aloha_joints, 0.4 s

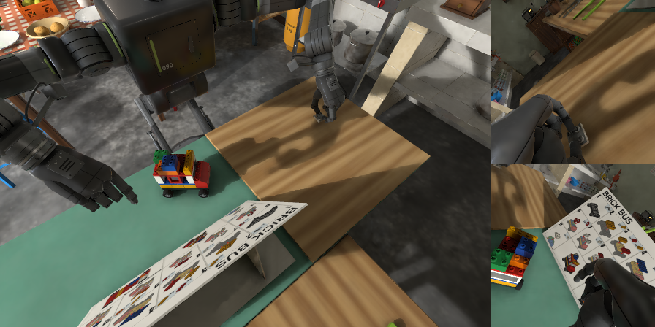R joints 140 81 -115 114 104 -67 0, 438 -325 162, 0 0 -100, 83 56 0, 52, tips 15 1 124, 15 93 125, 7 44 74, -10 41 66, -21 39 60. L joints 105 73 -100 122 63 -61 52, 479 289 41, 0 -1 -100, -100 10 0, 9, tips 17 -29 107, 18 -61 108, 6 -45 63, -11 -43 56, -22 -42 51. Torso joints 207. Base. Camera 768 -229 592, -44 32 -84, 59 80 -1
[1.834, 1.270, -1.739, 2.129, 1.094, -1.063, 0.900, 0.09, 0.017, -0.029, 0.107, 0.018, -0.061, 0.108, 0.006, -0.045, 0.063, -0.011, -0.043, 0.056, -0.022, -0.042, 0.051, 2.449, 1.406, -2.000, 1.994, 1.812, -1.162, -0.007, 0.54, 0.015, 0.001, 0.124, 0.015, 0.093, 0.125, 0.007, 0.044, 0.074, -0.010, 0.041, 0.066, -0.021, 0.039, 0.060, 0.207, 0.000, 0.000, 0.000]

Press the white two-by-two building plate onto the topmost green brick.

[1.966, 1.142, -1.720, 2.207, 1.173, -1.196, 1.009, 0.00, 0.017, -0.031, 0.105, 0.020, -0.054, 0.105, 0.006, -0.045, 0.063, -0.011, -0.044, 0.056, -0.022, -0.042, 0.051, 2.451, 1.407, -1.999, 1.995, 1.812, -1.164, -0.007, 0.54, 0.015, 0.001, 0.124, 0.015, 0.094, 0.125, 0.007, 0.044, 0.074, -0.010, 0.041, 0.066, -0.021, 0.039, 0.060, 0.206, 0.000, 0.000, 0.000]
